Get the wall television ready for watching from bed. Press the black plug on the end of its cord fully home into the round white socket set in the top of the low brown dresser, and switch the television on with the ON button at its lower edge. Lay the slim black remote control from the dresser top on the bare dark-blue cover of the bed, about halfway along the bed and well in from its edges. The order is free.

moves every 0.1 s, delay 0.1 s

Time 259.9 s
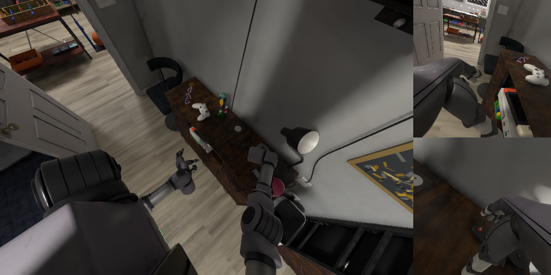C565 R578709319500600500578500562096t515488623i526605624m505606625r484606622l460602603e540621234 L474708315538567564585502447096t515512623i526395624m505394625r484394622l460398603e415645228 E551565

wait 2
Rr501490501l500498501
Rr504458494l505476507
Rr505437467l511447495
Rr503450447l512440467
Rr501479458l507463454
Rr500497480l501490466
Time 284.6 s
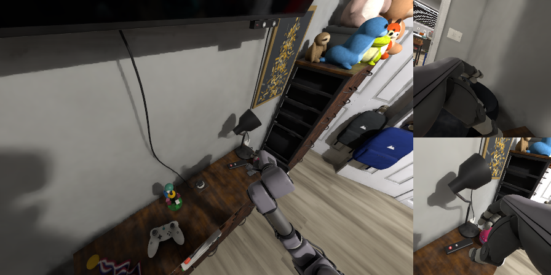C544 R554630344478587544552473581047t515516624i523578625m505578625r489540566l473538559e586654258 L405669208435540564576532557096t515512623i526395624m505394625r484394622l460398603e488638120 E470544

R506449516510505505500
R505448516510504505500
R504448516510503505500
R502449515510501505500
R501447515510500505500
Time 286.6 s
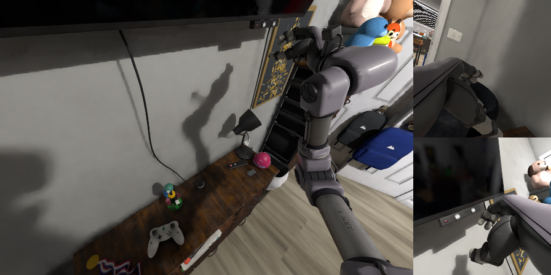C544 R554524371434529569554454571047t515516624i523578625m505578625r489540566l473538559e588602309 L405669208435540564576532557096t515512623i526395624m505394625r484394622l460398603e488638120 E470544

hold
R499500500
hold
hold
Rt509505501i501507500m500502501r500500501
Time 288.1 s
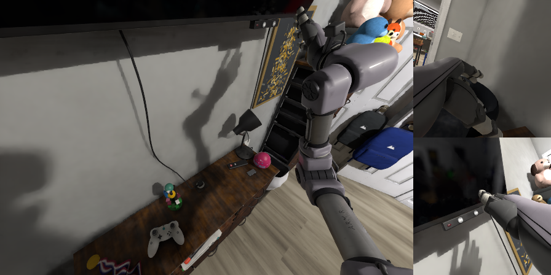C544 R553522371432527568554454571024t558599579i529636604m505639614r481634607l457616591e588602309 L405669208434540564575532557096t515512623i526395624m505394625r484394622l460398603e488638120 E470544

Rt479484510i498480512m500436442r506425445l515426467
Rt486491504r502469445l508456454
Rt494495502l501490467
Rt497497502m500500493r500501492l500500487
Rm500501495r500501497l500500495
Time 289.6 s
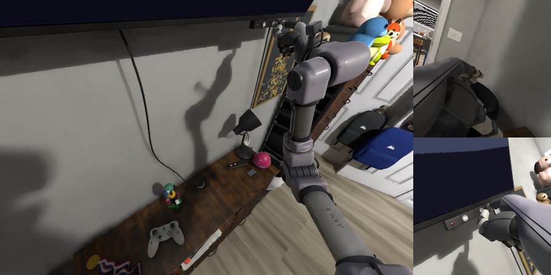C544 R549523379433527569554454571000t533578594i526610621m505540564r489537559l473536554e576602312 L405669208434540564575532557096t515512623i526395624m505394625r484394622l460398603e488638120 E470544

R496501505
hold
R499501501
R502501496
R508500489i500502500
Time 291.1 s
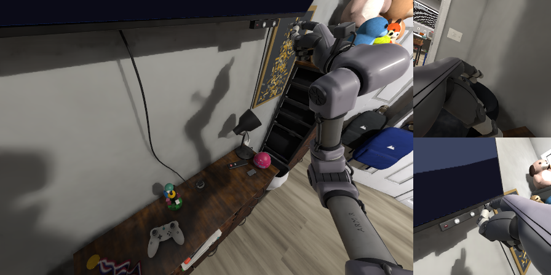C544 R556523369432527568554454571000t533578594i526610621m505540564r489537559l473536554e597601306 L405669208434540564576532557096t515512623i526395624m505394625r484394622l460398603e488638120 E470544

Rt491445532i499496503m500501505r500501503l500500502
Rt487430525i500495503m500501507r500501504l500501504
Rt485436509r500501504
Rt490458497m500502505r500502504l500501503
Rr500502503l500501502
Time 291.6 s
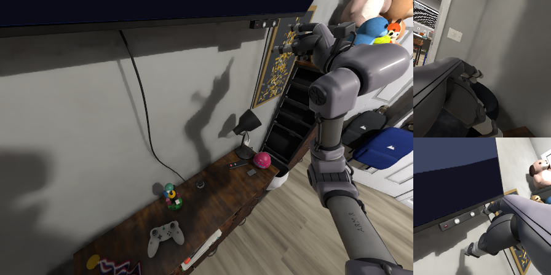C544 R556523369432527568554454571050t521508628i526606624m505541571r489538563l473537557e597601306 L405669208434540564575532557096t515512623i526395624m505394625r484394622l460398603e488638120 E470544

Rr500501502
R500501500t499502500i500499500m500501501
R501506497500502498500t499507501i499496501
R502513494499505495500t499510501i499493501
R504525491497508492500t500511501i499491501
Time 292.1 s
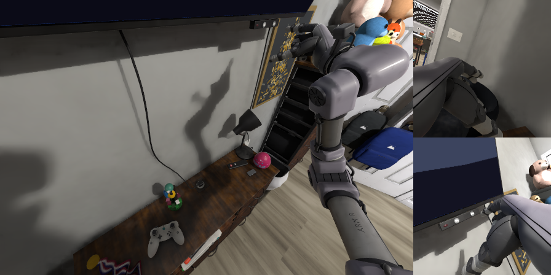C544 R556523369433528569554454571066t515492624i526603625m505543574r489540566l473538559e597601305 L405669208434540564575532557096t515512623i526395624m505394625r484394622l460398603e488638120 E470544

R503535489496510489500t500505500i499490500
R503545489494511488500t500504500i500496500
R502550491493510488500t500503500i500497500
R502553492493509489500t500502500i500498500
R502555493493508489500t500511500i499488500m500500498r500500499l500500499
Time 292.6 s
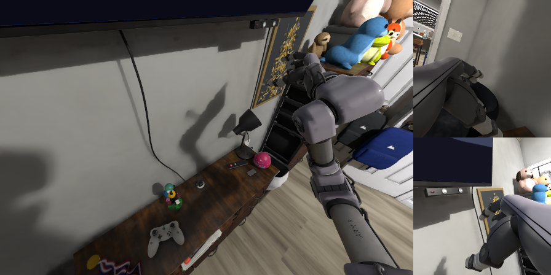C544 R559543364452544576557449565050t515503625i525592626m505544574r489540566l473538559e601610300 L405669208434540564575532557096t515512623i526395624m505394625r484394622l460398603e488638120 E470544

R502553494493506490500t500501500i500499500m500500501r500500501l500500501
R502554494493505489500t500502500i500498500m500500501r500500501l500500501
R503552494493504490500t500496500i500504500m500500501
R503554494493504490500
R504554493493503490500r500500499l500500499
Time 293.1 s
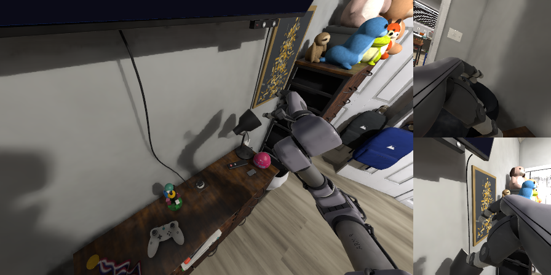C544 R560572361471560575554446564043t515507625i524587626m505544575r489540567l473538560e607622288 L405669208434540564575532557096t515512623i526395624m505394625r484394622l460398603e488638120 E470544

R504553493492502490500
R505552493492502490500
R505553492492502490500
R506554491492501489500
R507554492491500488500
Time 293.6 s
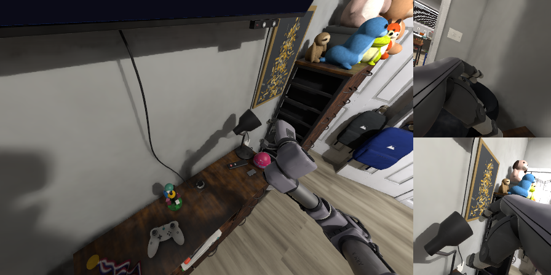C544 R563600356486573567547445569046t515505625i524588626m505544575r489540566l473538559e610634273 L405669208434540564575532557096t515512623i526395624m505394625r484394622l460398603e488638120 E470544

R507552493491499488500
R507553493491498489500
R507554494490497488500
R507553496490497487500
R506554499490496487500
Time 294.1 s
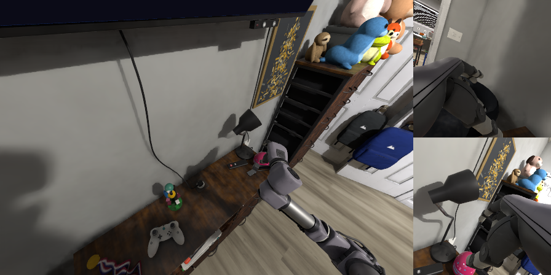C544 R568629352502584554534448579046t515505625i524588626m505544575r489540566l473538559e611642258 L405669208434540564575532557096t515512623i526395624m505394625r484394622l460398603e488638120 E470544

R504555502490495487500
R503555507490494487500
R499553512489493488500
R494549519490492488500
R490548526490491489500
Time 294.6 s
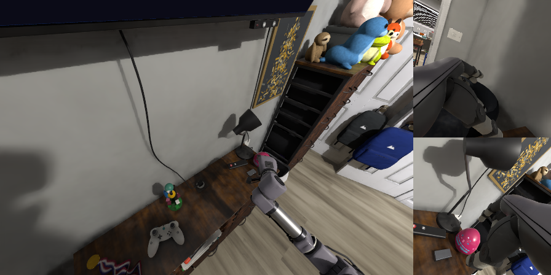C544 R570657354519590539515458590046t515505625i524588626m505544575r489540566l473538559e601651249 L405669208434540564575532557096t515512623i526395624m505394625r484394622l460398603e488638120 E470544

R485543531490491491500
R482537535491491492500
R479533540491491492500
R477529542491492493500
R479525541491493493500
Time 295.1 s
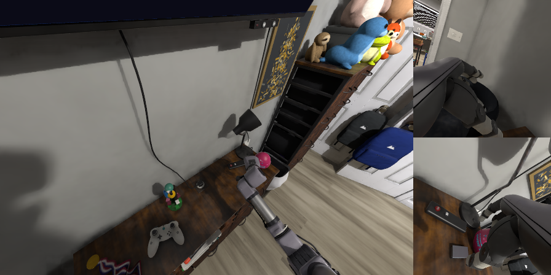C544 R563680370530592526493475597046t515505625i524588626m505544575r489540566l473538559e580655259 L405669208434540564575532557096t515512623i526395624m505394625r484394622l460398603e489638120 E470544

R482522537491494493500
R487518529492496494500
R492513519493498496500
R497507510496499498500
R500502504
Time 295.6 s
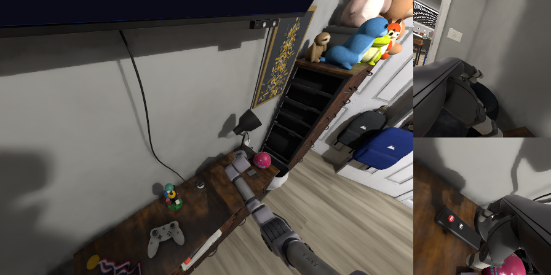C544 R555691386538591514483492598046t515505625i524588626m505544575r489540566l473538559e562648277 L405669208434540564575532557096t515512623i526395624m505394625r484394622l460398603e488638120 E470544

hold
hold
R502506507t500499500i500501500
R504514514t500502500i500497500
R505522518
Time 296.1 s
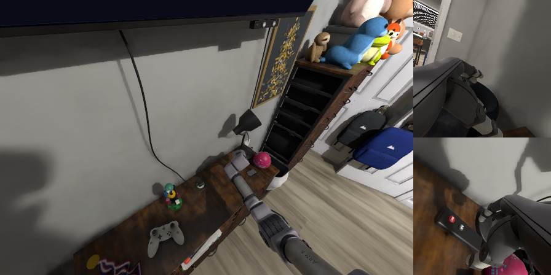C544 R555693388539591513482493598046t515505625i524589626m505544575r489540566l473538559e561646279 L405669208434540564575532557096t515512623i526395624m505394625r484394622l460398603e488638120 E470544

R504527518
R502526511t500502500i500497500
R501521504t500502500
R500513500
Rt500502500i500497500
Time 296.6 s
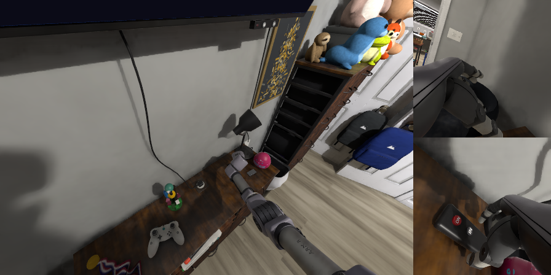C544 R557705394539591513482494598041t515508625i524584626m505544575r489540566l473538559e555639288 L405669208434540564575532557096t515512623i526395624m505394625r484394622l460398603e488638120 E470544

Rt501511500i499488499m500500497r500500498l500500498
Rt501521498i498479497r500500497
Rt501525496i498477495m500500497r500500497l500500497
Rt503533490i498471489m500500497r500500497
Rt504538487i497465485m500500497r500500497l500500498
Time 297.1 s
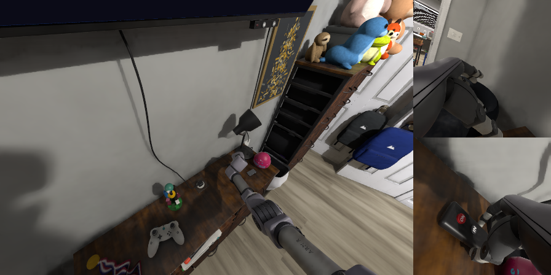C544 R557706394539591513482493598025t515518624i523572625m505544572r489540563l473538557e555639288 L405669208434540564575532557096t515512623i526395624m505394625r484394622l460398603e488638120 E470544

Rm500500497r500500497l500500498
R500498500t506540485i497461482m500500497r500501497l500500498
R500490500m500500497r500501497l500501498
R500480499m500500497l500501498
R500471490500498500500
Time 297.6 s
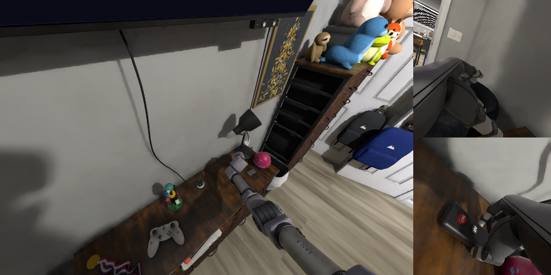C544 R557705394539591513482493598023t513520624i523572625m505544567r488541558l473538554e556640288 L405669208434540564575532557096t515512623i526395624m505394625r484394622l460398603e488638120 E470544

R499468477500496500500m500501497r500501499l500501498
R498471463499494500500
R497477455499493499500
R497480451499492499500t510539485r500501499l500501499
R497482450499492500500
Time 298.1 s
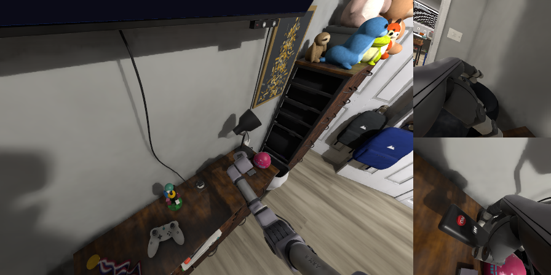C544 R556690381538591517475493596023t511520624i523572625m505545563r488542557l472539551e567651272 L405669208434540564576532557096t515512623i526395624m505394625r484394622l460398603e488638120 E470544

R497482451499492500500
R496482451499492500500
R496482450499492500500
R497483451499493500500
R497483454499493500500
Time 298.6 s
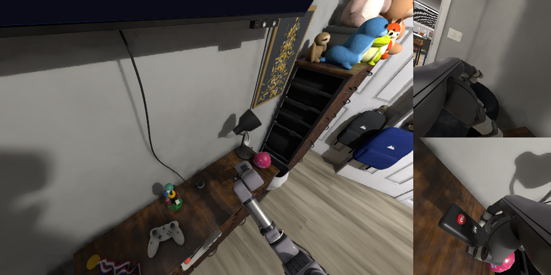C544 R554680355535591522460493592023t513520624i523572625m505545563r488543556l472540550e579658251 L405669208434540564575532557096t515512623i526395624m505394625r484394622l460398603e488638120 E470544

R497484458499493500500
R498487465499495500500
R499491473499496500500
R499496486
R500498496
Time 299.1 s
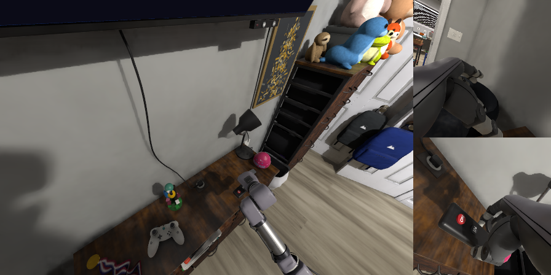C544 R552673335533591525451494587023t513520624i523572625m505545563r488543556l472540550e583659236 L405669208434540564575532557096t515512623i526395624m505394625r484394622l460398603e488638120 E470544

hold
hold
hold
B496500506
B489499518
